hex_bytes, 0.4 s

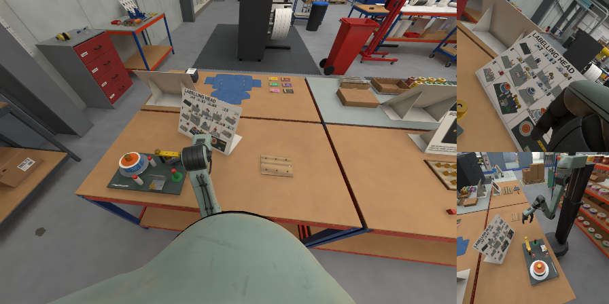R -124 565 431, -1 98 21, -4 -21 98, 34, tips 19 19 149, 19 93 150, 8 52 89, -14 48 80. Base. Head 7 52. Camera 769, 0 79 62, 100 0 0

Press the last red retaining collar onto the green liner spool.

done
